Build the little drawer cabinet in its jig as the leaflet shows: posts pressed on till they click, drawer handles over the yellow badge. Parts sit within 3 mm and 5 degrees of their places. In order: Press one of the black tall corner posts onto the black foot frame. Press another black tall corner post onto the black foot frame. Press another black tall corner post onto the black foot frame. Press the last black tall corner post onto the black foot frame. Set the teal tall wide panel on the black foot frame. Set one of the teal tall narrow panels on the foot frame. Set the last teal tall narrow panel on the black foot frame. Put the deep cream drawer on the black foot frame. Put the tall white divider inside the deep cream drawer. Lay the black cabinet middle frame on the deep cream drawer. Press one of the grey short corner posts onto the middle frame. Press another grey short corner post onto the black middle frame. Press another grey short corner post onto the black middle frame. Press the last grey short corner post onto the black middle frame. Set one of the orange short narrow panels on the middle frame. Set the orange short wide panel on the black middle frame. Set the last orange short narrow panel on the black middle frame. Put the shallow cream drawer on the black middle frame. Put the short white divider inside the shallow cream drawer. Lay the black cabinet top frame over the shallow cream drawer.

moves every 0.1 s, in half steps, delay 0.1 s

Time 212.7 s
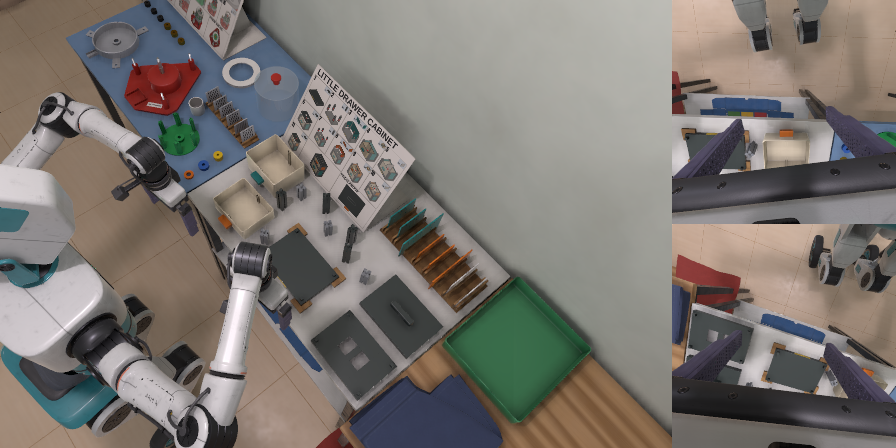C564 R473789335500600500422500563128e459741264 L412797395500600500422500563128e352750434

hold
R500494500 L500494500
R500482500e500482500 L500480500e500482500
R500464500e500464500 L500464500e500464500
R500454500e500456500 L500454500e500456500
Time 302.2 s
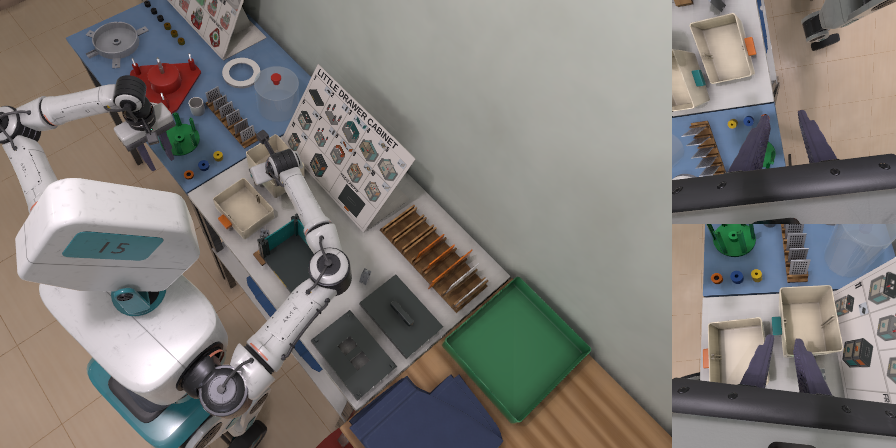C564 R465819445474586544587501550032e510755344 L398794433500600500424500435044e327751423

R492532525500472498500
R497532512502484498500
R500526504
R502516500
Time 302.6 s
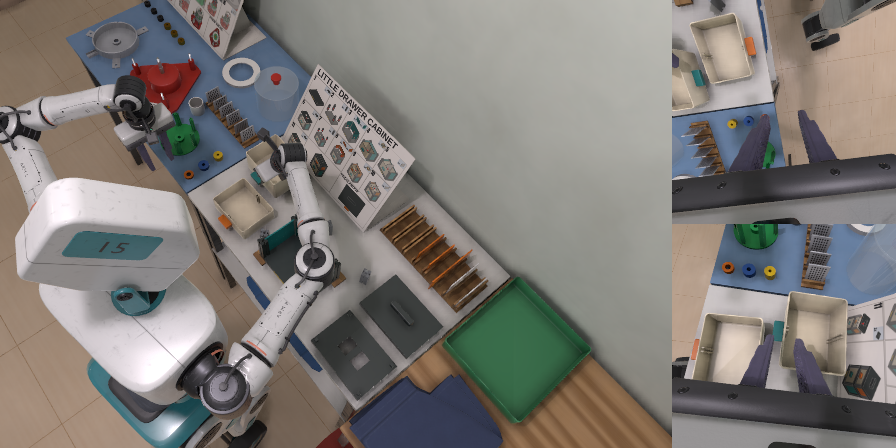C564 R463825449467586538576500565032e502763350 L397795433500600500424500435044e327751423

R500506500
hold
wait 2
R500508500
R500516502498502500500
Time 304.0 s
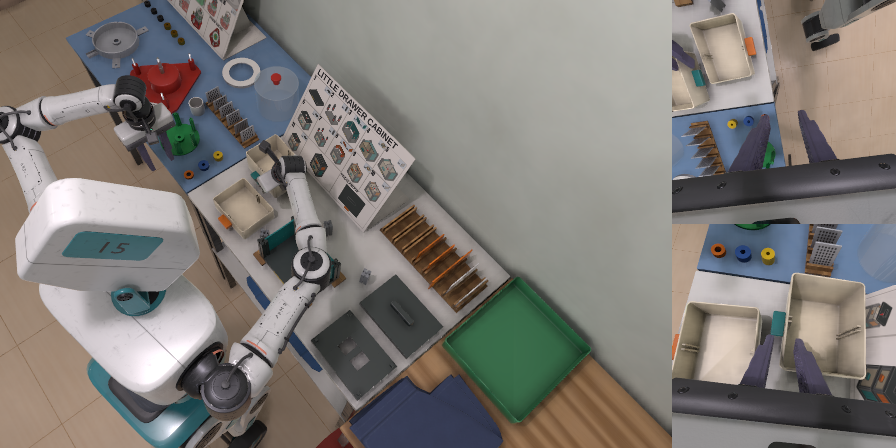C564 R463839449468587538577500564032e500771351 L397794433500600500424500435044e327751423

hold
hold
hold
R500500500500500500468
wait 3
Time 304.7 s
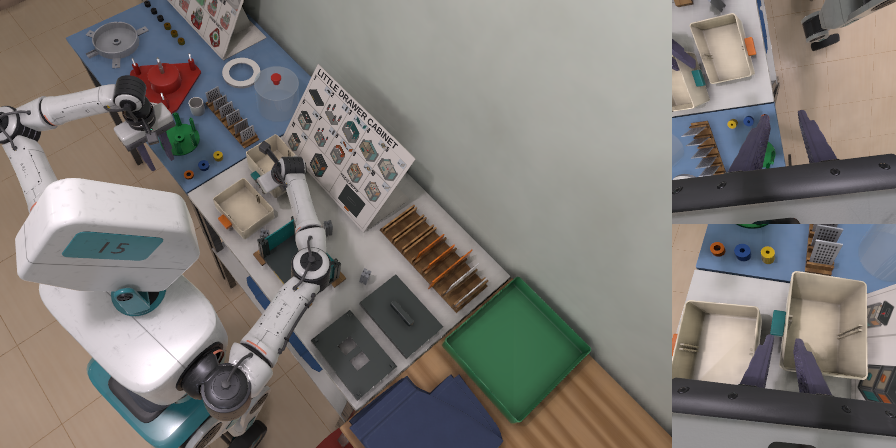C564 R463839449468587538577500564024e500771351 L397794433500600500424500435044e327751423

hold
hold
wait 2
R502484500
R502466500
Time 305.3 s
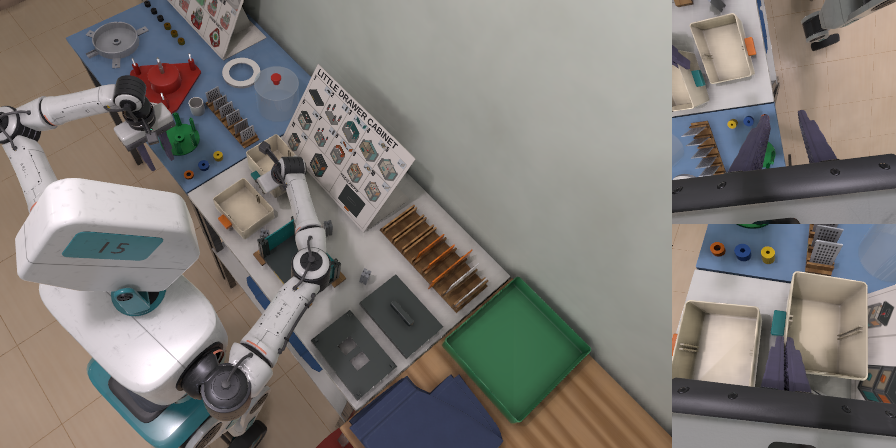C564 R463839449468587538577500564002e500770350 L397795433500600500424500435044e327751423

R500436502
R498410500
R500392498
R501388492
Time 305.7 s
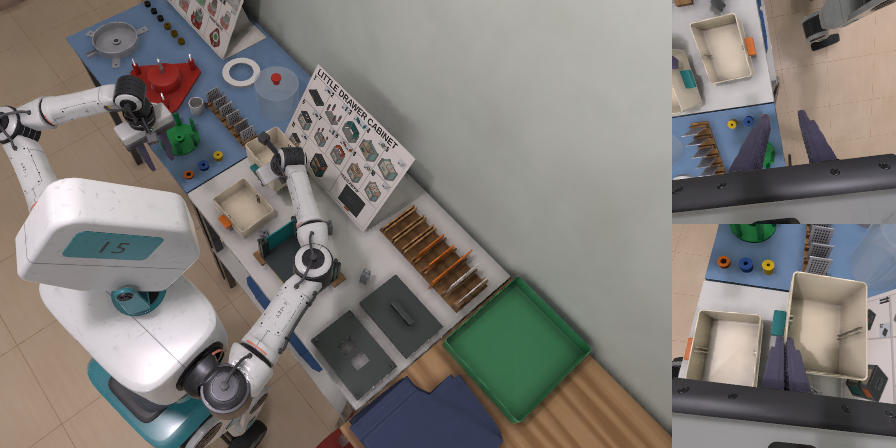C564 R463826449468587538577501564002e501764350 L398795433500600500424500435044e327751423

R507400471
R515422444
R524448411
R529470389
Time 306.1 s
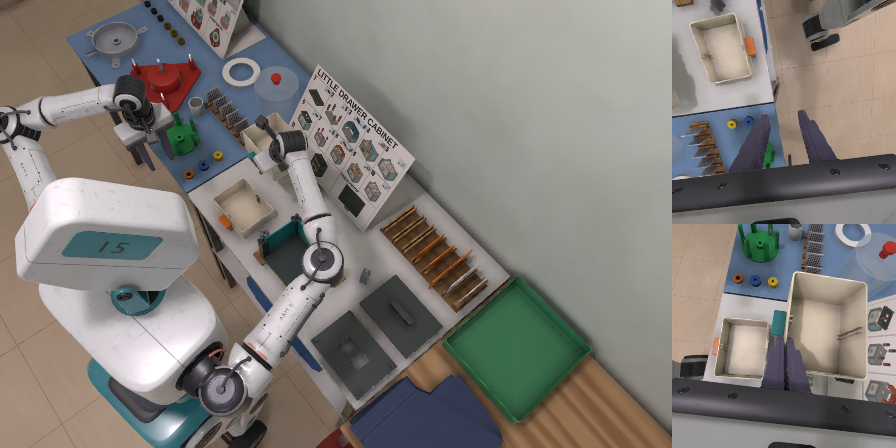C564 R465805443468587538577500564002e509752345 L397795433500600500424500435044e327751423

R532484378e587480399
R532490374
R530492373498498500500
R530492375
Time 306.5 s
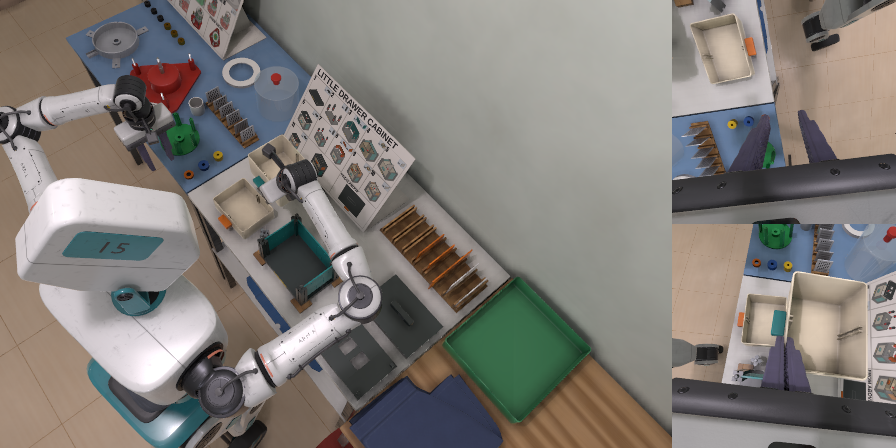C564 R472800417468586539577499564002e527747324 L397795433500600500424500435044e327751423

R532492374
R532492376
R531496380
R527504389e515512384
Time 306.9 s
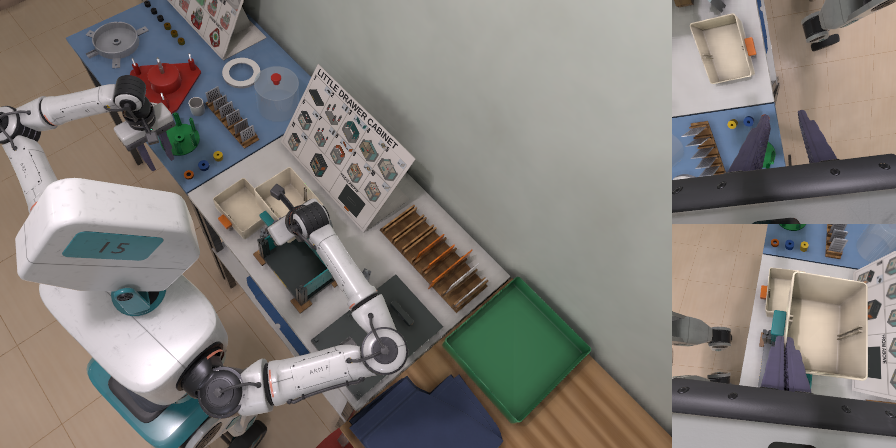C564 R479798389468586539577499564002e538748298 L398795433500600500424500435044e327751423

R522522412e507516403
R514538440e502520434
R507538471
R503530492
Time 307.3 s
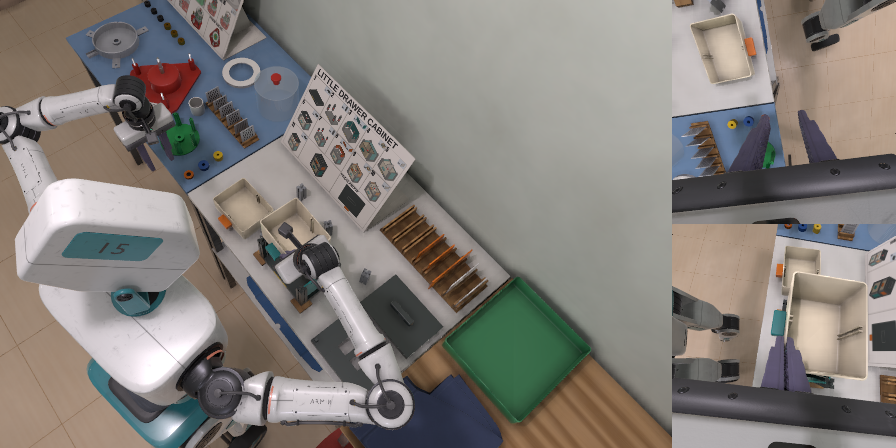C564 R484802370468587539577500564002e540751278 L397794433500600500424500435044e327751423

R500516498
hold
R500500500
hold
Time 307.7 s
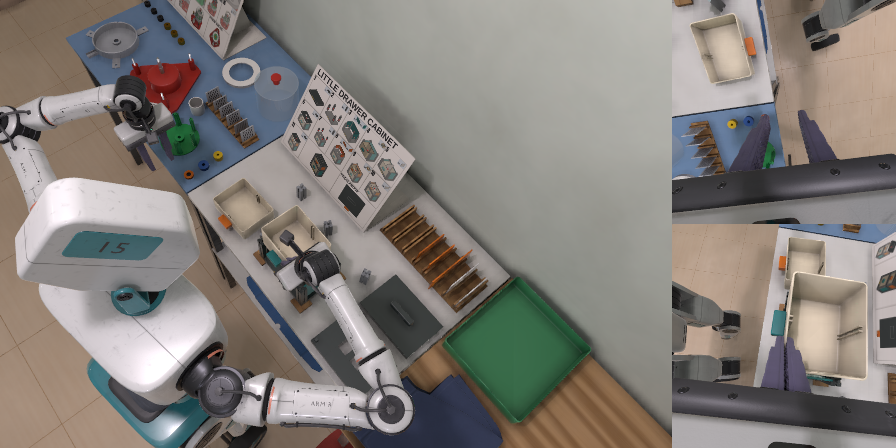C564 R484806369468587538577500564002e540753276 L397795433500600500424500435044e327751423

hold
R500498500
hold
R500498500502500500500
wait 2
R500500502
R502504504502498500500
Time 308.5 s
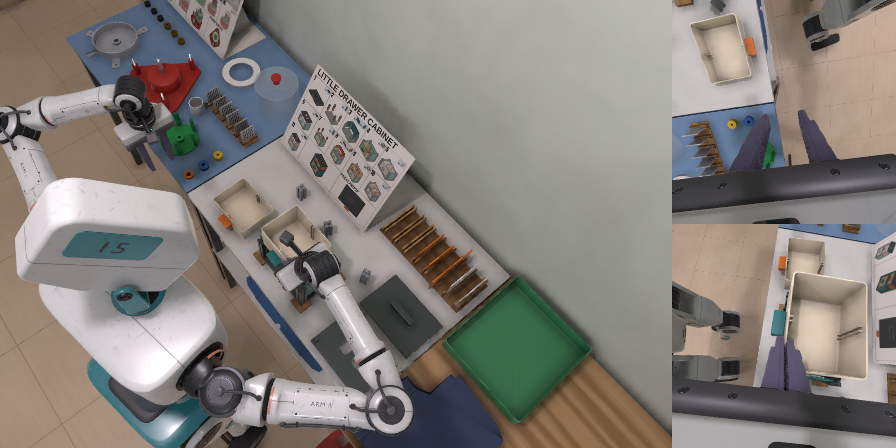C564 R484806369468587538577500564002e540753276 L397794433500600500424500435044e327751423

R502506504
R500508502
R500508500
R500508498
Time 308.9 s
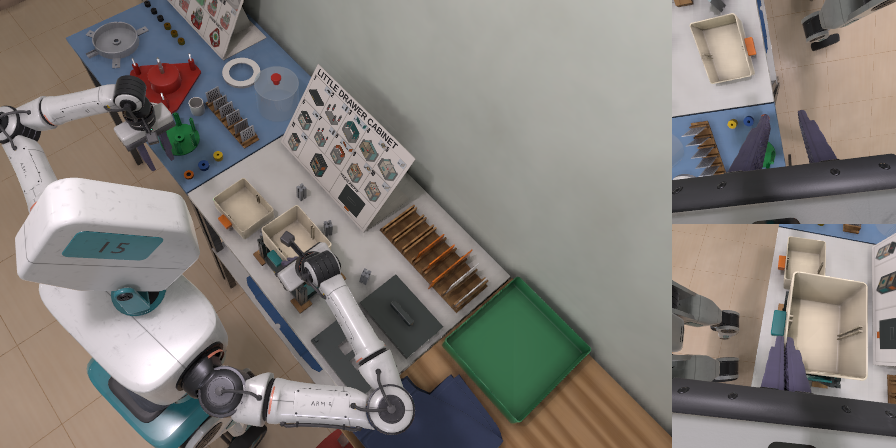C564 R484808369468586538576500565002e540754276 L397794433500600500424500435044e327751423

R500508500
R500510500
R500510500
R500508500
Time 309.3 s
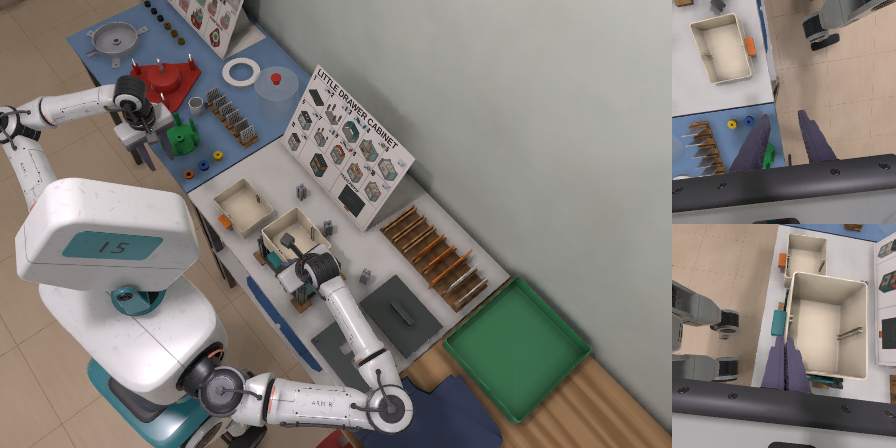C564 R484810369468586538576500565002e540755276 L397795433500600500424500435044e327751423

R500508500
R500508500
R500508500
R500508500
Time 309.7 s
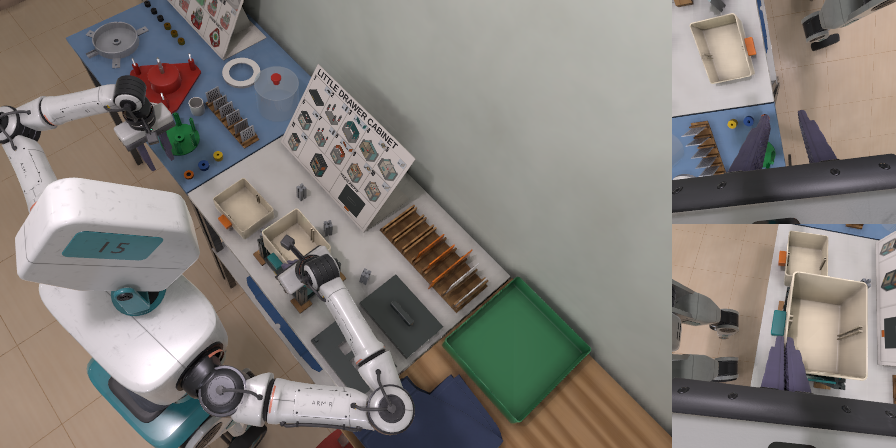C564 R484812369468586538576500565002e540756276 L397794433500600500424500435044e327751423

R500508500
R500508500
hold
hold
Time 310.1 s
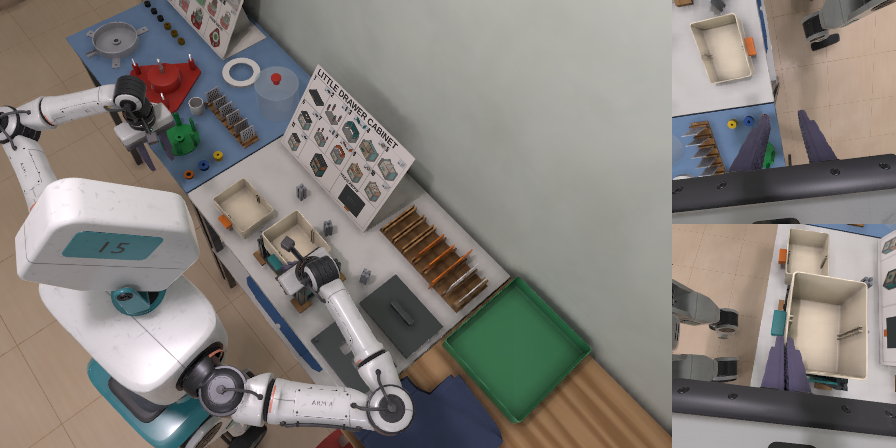C564 R484814369468586539576500565002e540757276 L397794433500600500424500435044e327751423

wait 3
R500506500
R500514500
R500522500
R500530500
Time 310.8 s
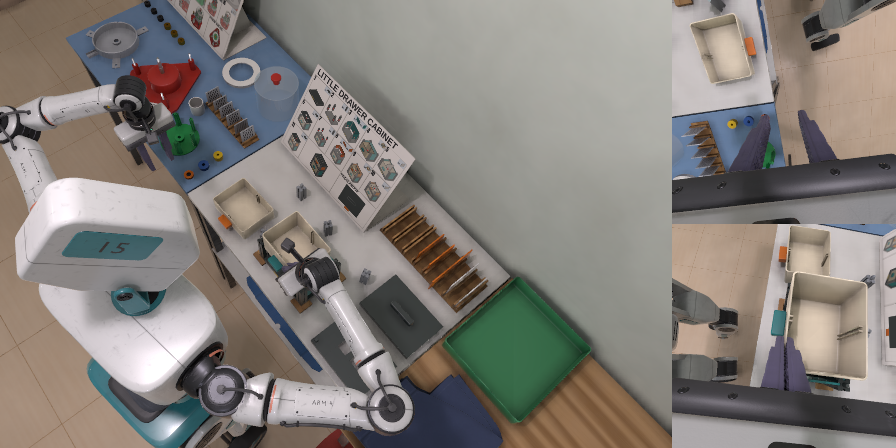C564 R484816369468586538576500565002e540757276 L397794433500600500424500435044e327751423

R500538500
R500542500
R500544500
R500544500
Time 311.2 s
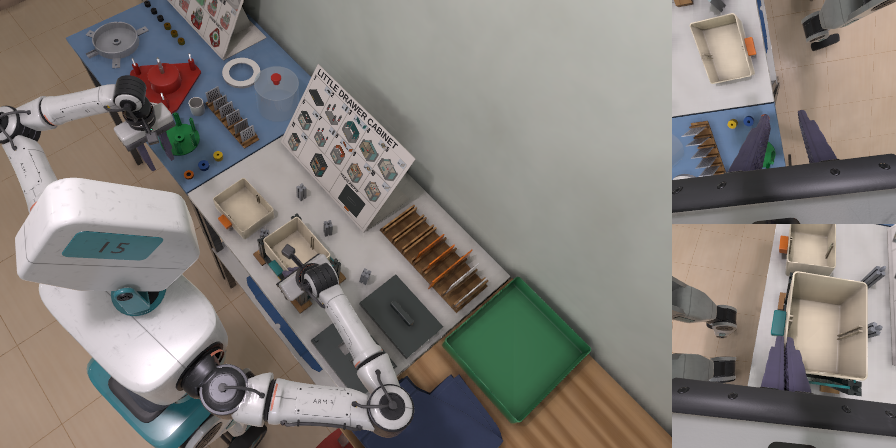C564 R484826369468586539576499565002e540762277 L397794433500600500424500435044e327751423

R502540500e500508502
R502534500
R504520502
R502510502
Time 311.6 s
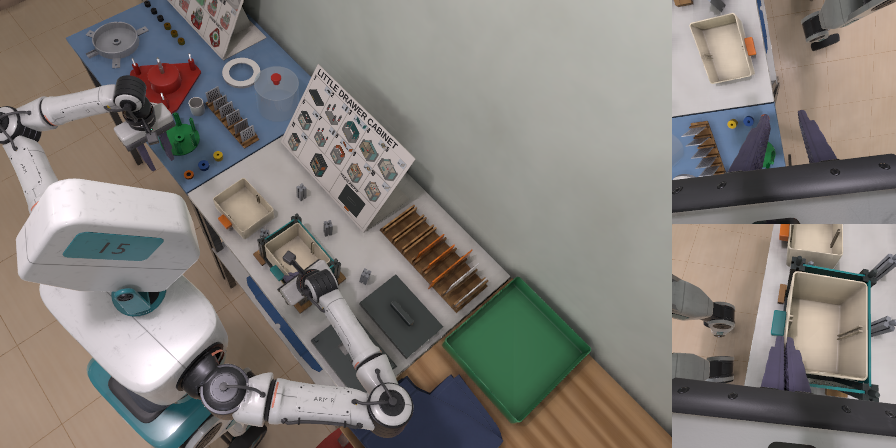C564 R484833369468586539576500565002e540763277 L397795433500600500424500435044e327751423

R502506502
R500504502
R502504500
hold
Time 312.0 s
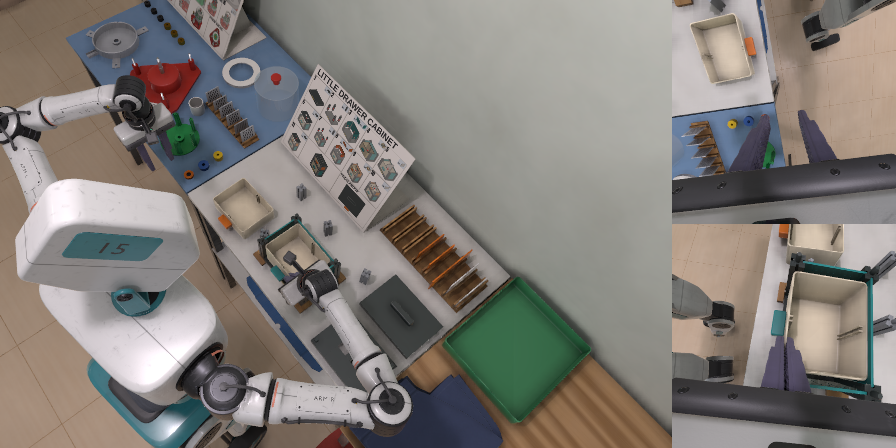C564 R485834370468587538576500565002e540764278 L397794433500600500424500435044e327751423

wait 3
R500504500500500500530
hold
R500502500
hold
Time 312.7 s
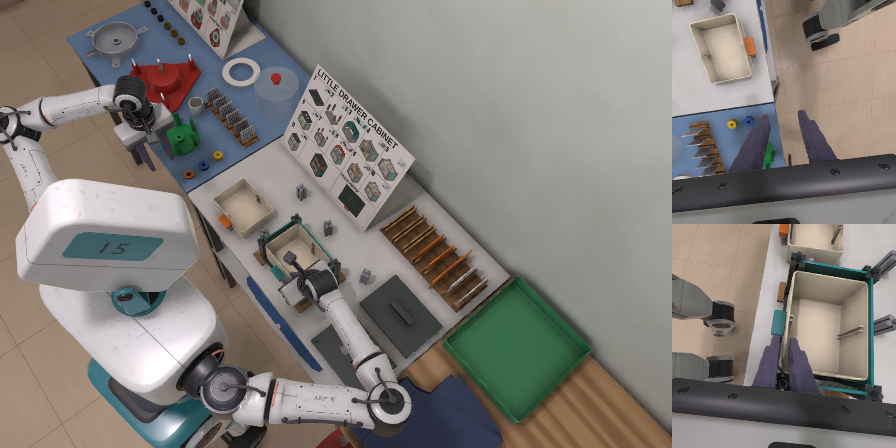C564 R485835370468587538576500565026e540764278 L397795433500600500424500435044e327751423

hold
R500498500
R500486500
R502468500
R506444499500502500500
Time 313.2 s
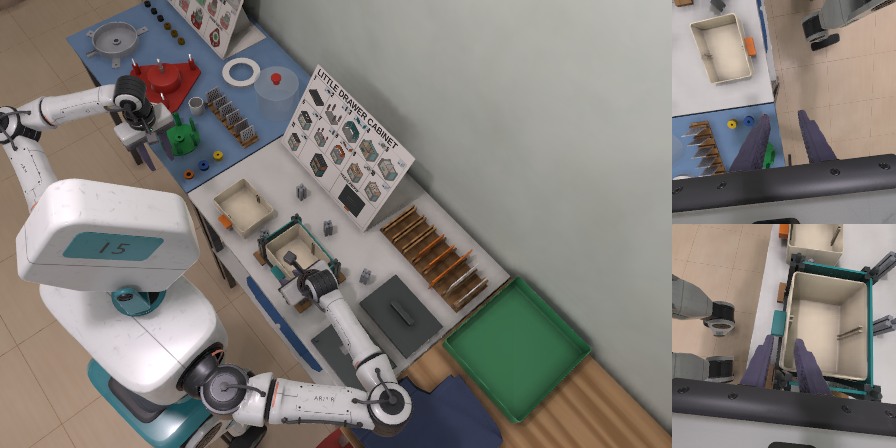C564 R485832370468586539576500565032e540763277 L398794433500600500424500435044e327751423

R514430501500506500500
R543440504498516500500
R575460509498528500500
R608478512500540500500
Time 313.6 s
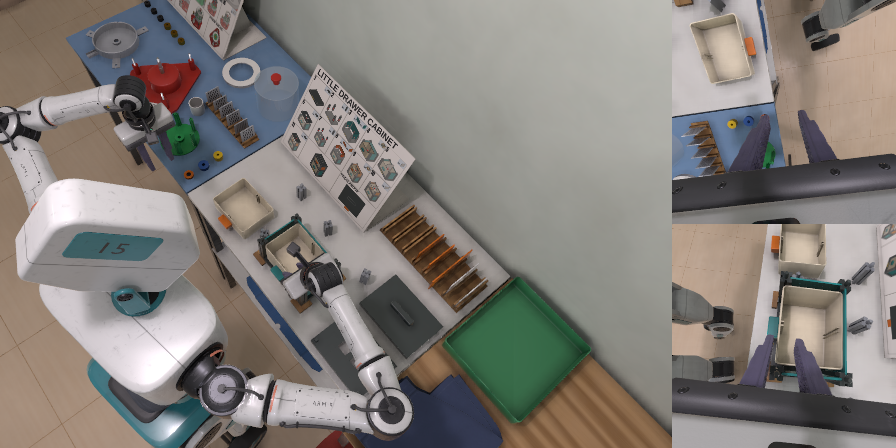C564 R492819370472587541582500557032e540759272 L397794433500600500424500435044e327751423

R630492512498548500500e494494462
R638498513498550498500e495492472
R640500513498550498500
R642500510498552498500
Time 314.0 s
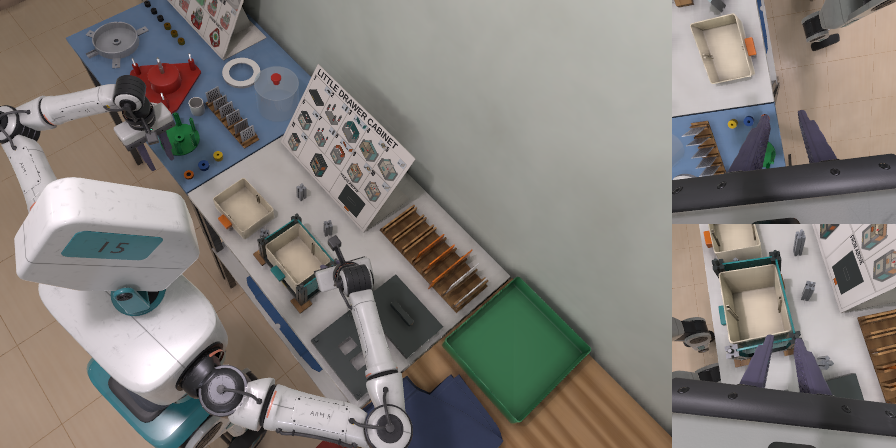C564 R520817373488587547597500525032e539758266 L397795433500600500424500435044e327751423

R642498510498552498500
R639500509498552498500
R639500509498552498500
R639500509500552498500e505492534
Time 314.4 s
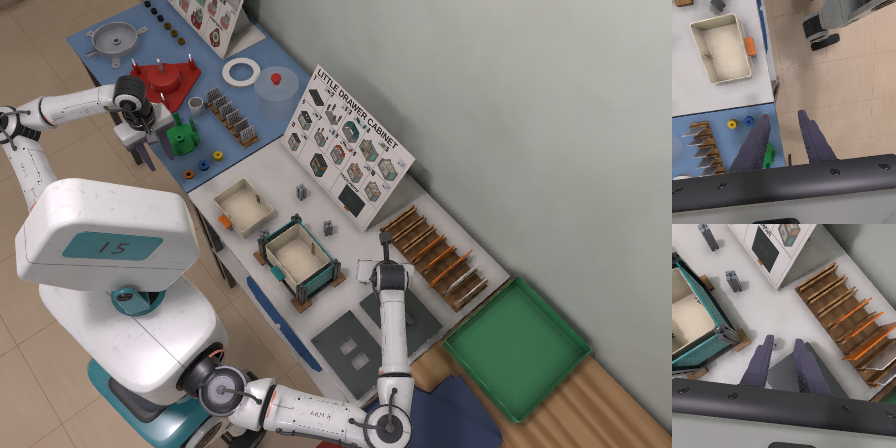C564 R548817375504588547600501491032e539758268 L397794433500600500424500435044e327751423

R639500509500552498500
R639498509498552498500
R637500507498552498500
R631506505498550498500
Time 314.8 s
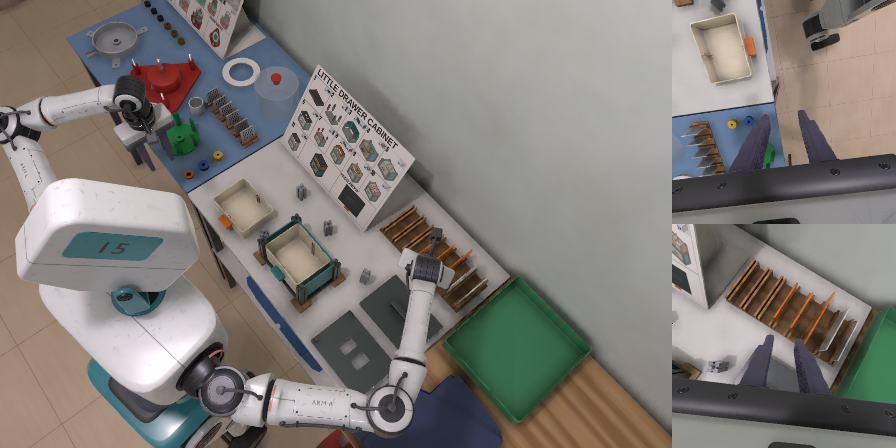C564 R579817376521589541588501453032e540757278 L397794433500600500424500435044e327751423

R617512505498544498500
R591526505500534498500
R563538506500524498500
R532540503500512498500
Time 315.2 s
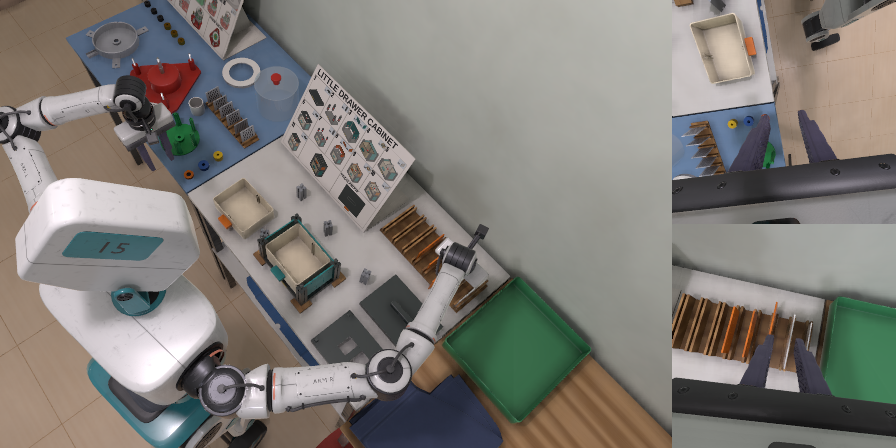C564 R605821377533589530566501425032e539759297 L397794433500600500424500435044e327751423

R510534503
R500520504
R498506502500500498500
hold
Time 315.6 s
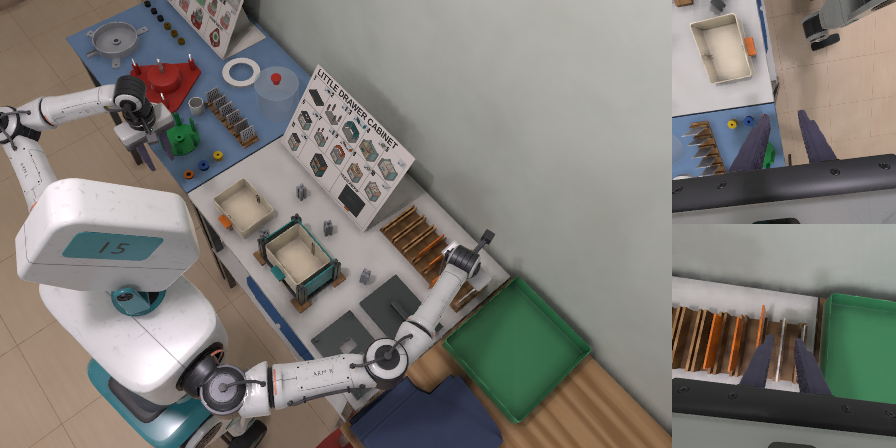C564 R608827378534589529564500423032e539761299 L398794433500600500424500435044e327751423

hold
hold
R500508500
R500518498
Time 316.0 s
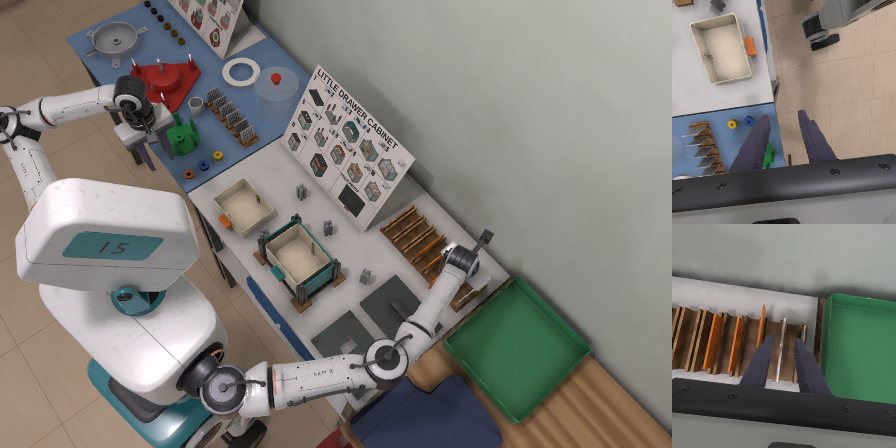C564 R608827378535589529564500423032e539761298 L397794433500600500424500435044e327751423

R500528498
R500534498
R500538500
R500538500
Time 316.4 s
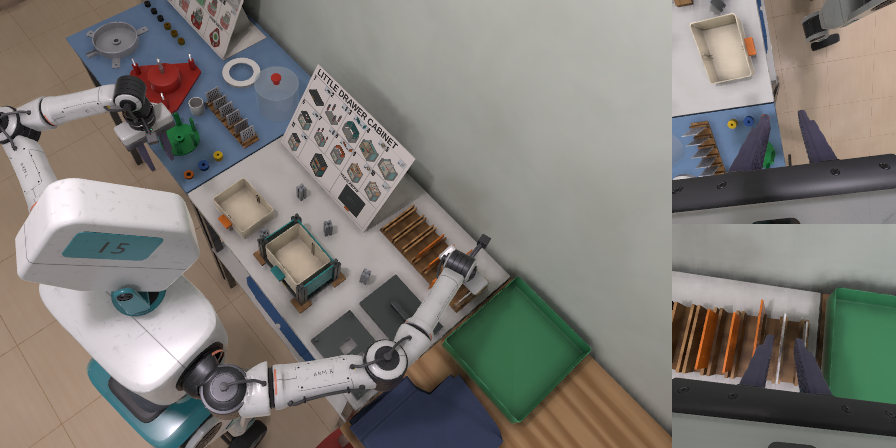C564 R608833377535589529564500423032e539764298 L397794433500600500424500435044e327751423

R500530500
R500520500
R500508500
hold
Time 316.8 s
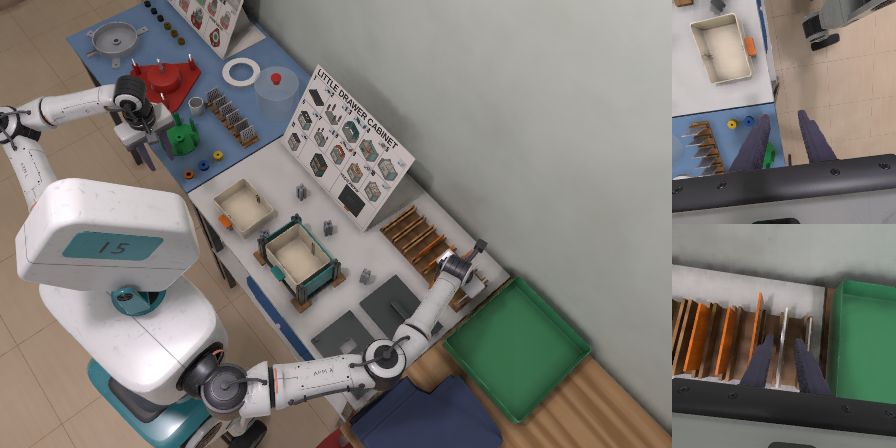C564 R608839377535589529564500423032e538767299 L397794433500600500424500435044e327751423

hold
hold
hold
R500500500500498500468
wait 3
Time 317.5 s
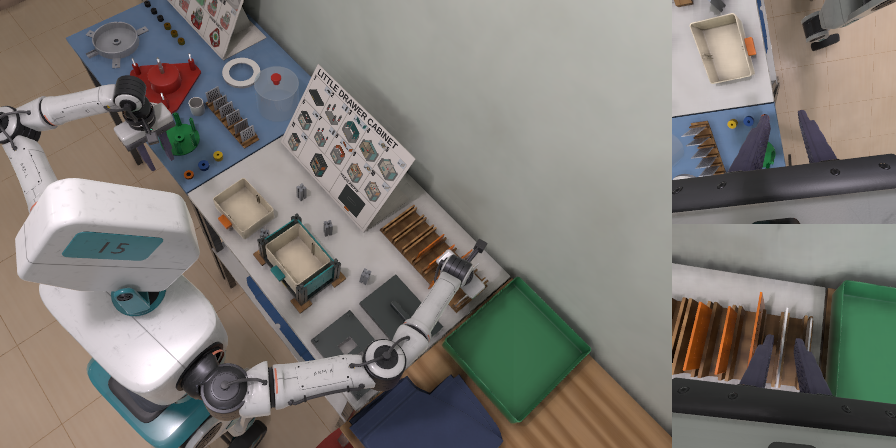C564 R608839377535589529565500424032e538767299 L397794433500600500424500435044e327751423

hold
hold
hold
hold
R504486496
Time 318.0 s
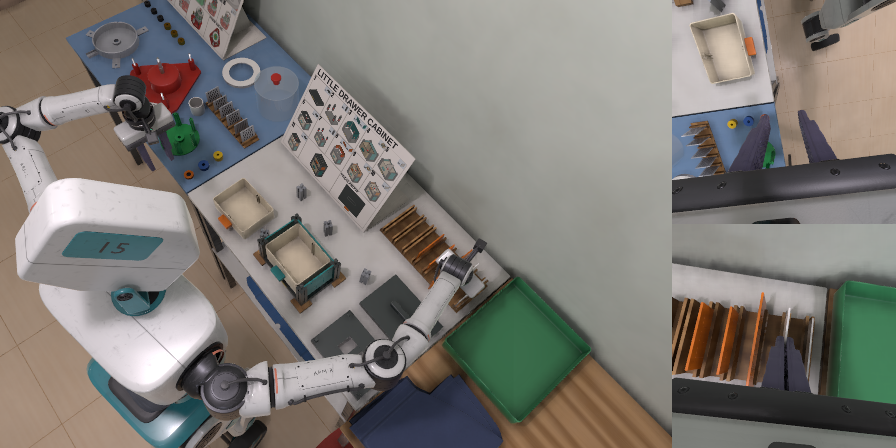C564 R608839378534589530565501424002e538767299 L397794433500600500424500435044e327751423

R504466496
R504436496
R502412496
R494398499e501448492
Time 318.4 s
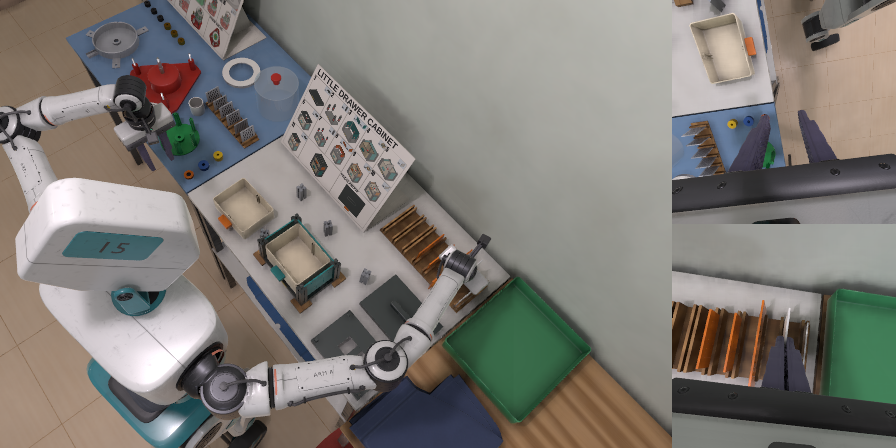C564 R608829377535589529564500424002e539764298 L398795433500600500424500435044e327751423

R478398504
R448416505
R416440508
R392466508
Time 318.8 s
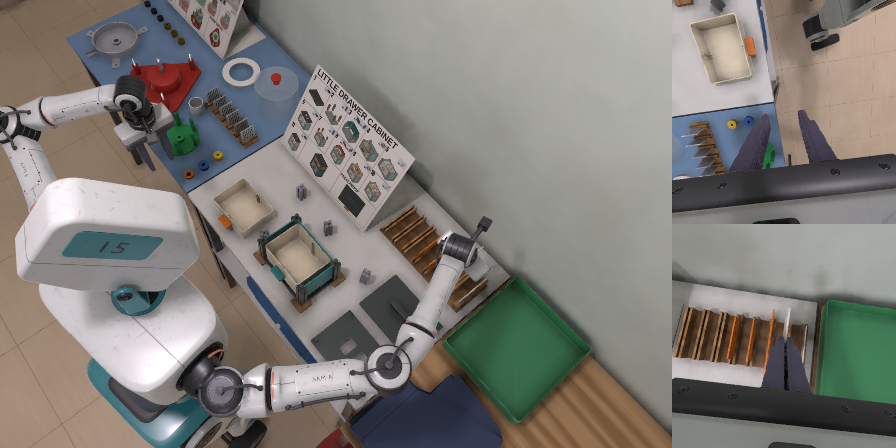C564 R600809378535589529565500424002e539754294 L397795433500600500424500435044e327751423

R376484510
R370490511
R371492513
R371494513e496482504
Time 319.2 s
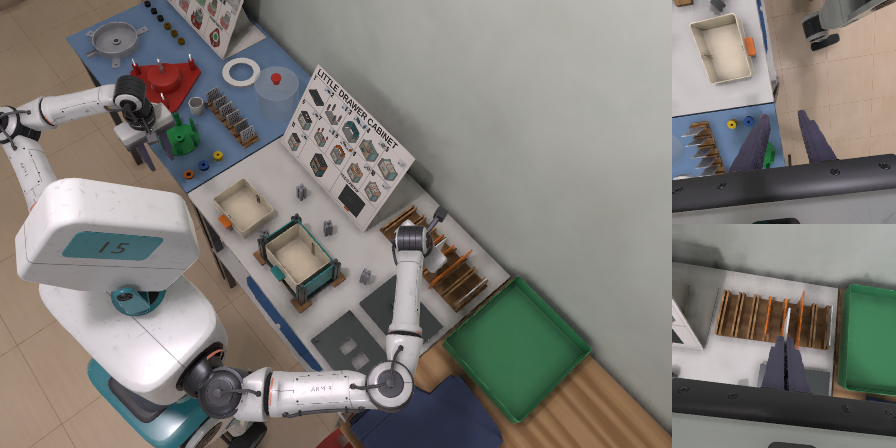C564 R573805380536589530565500424002e540750286 L397794433500600500424500435044e327751423

R369492513
R369492513
R371492513
R371492513
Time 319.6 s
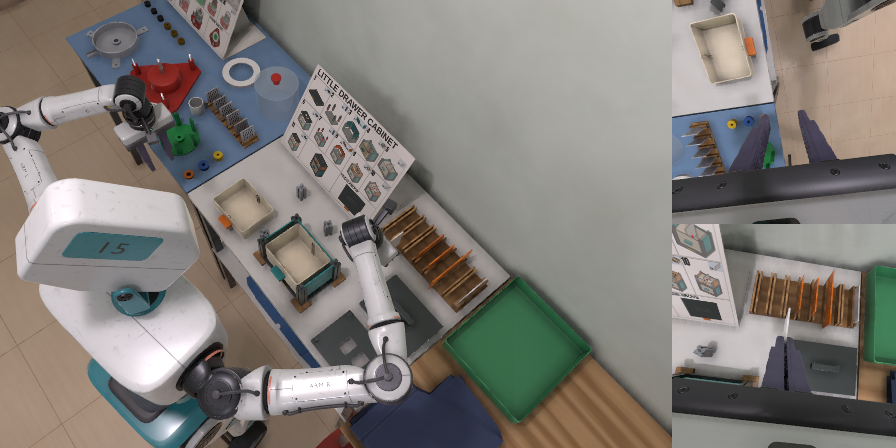C564 R545803382535589530565500424002e539746289 L397794433500600500424500435044e327751423

R369492513e485474558
R371492513e480470566
R370494511e473472575
R376498510
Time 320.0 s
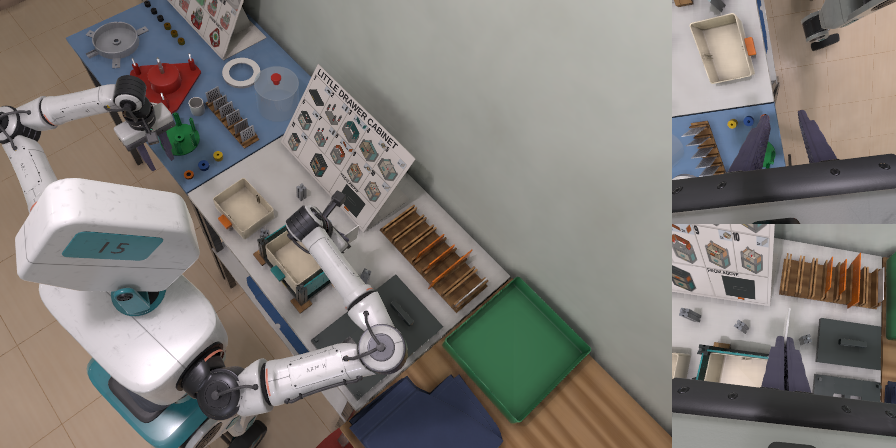C564 R516801385535589529564500424002e536741301 L397794433500600500424500435044e327751423

R386504509
R410522509
R436536506
R468538503
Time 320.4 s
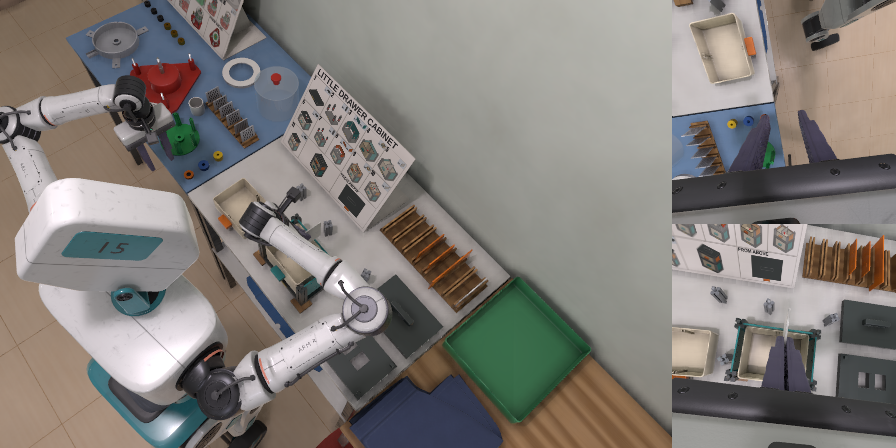C564 R494804387535589529564499424002e528737318 L397795433500600500424500435044e327751423

R490530501
R500518500
hold
hold
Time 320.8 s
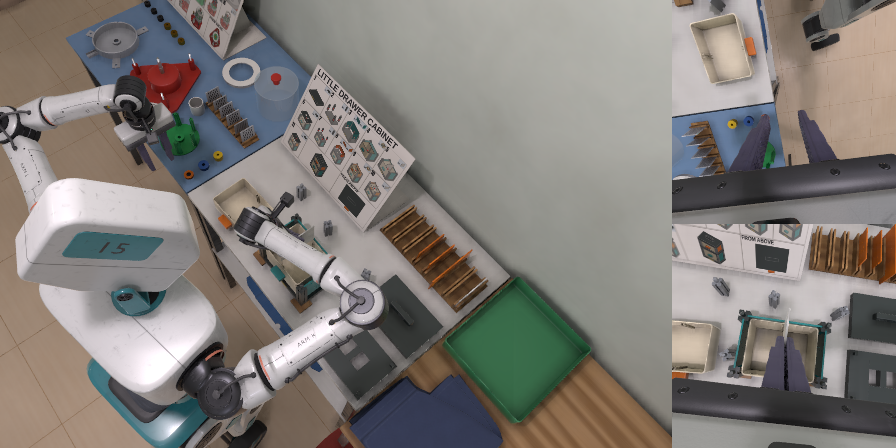C564 R491809387535589529565500424002e527740322 L397794433500600500424500435044e327751423

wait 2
R500500498
R498502496
R498506498
R500510498
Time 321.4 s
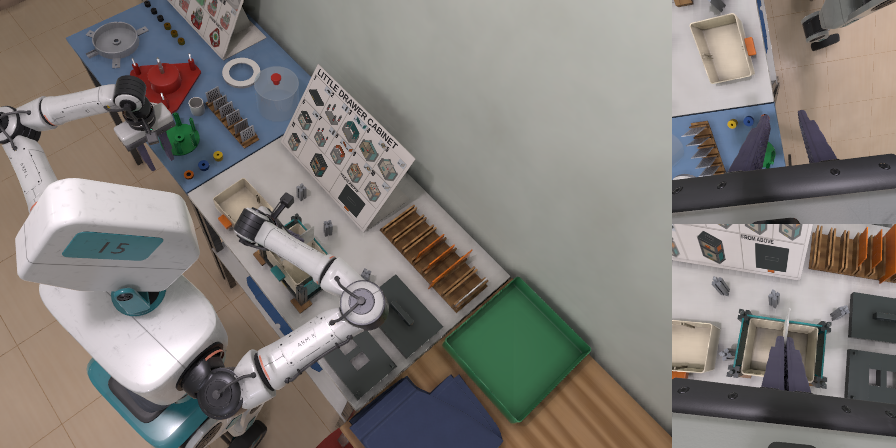C564 R491810387535589529565500424002e527740322 L397794433500600500424500435044e327751423

R500510500
R500510500
R500512500
R500512500
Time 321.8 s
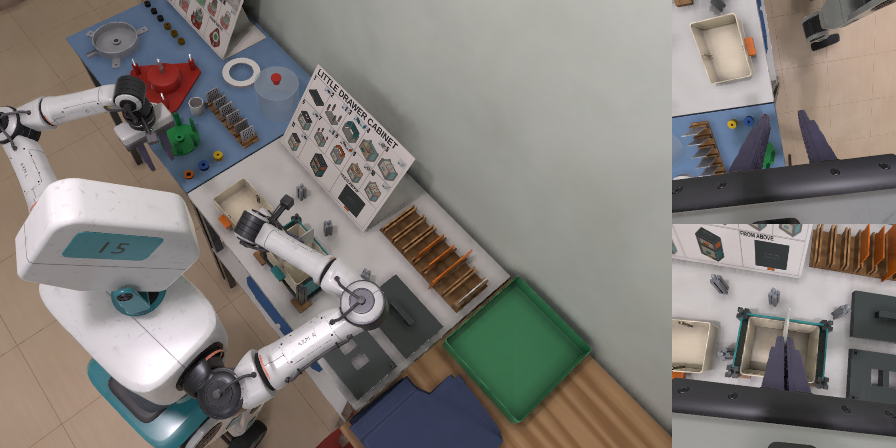C564 R491812387535589529565500424002e527742322 L397794433500600500424500435044e327751423

R500510500
R500510500
R500510500
R500510500
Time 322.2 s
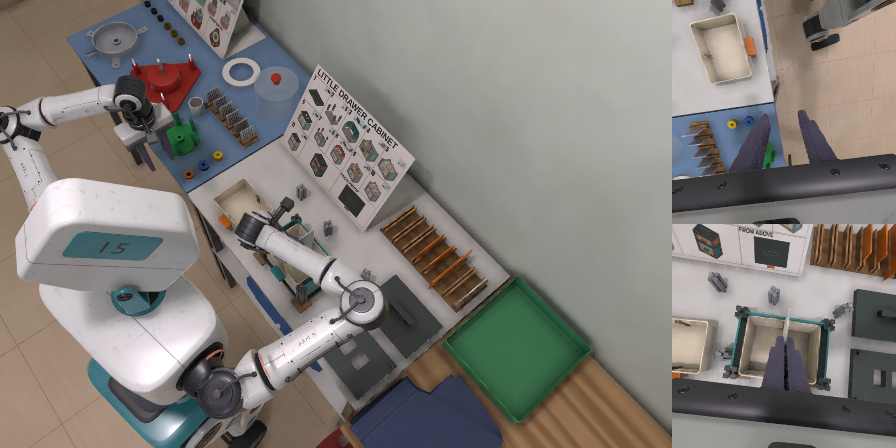C564 R491814387535589529565500424002e527743322 L397794433500600500424500435044e327751423

R500512500
R498512500
R498508500
hold
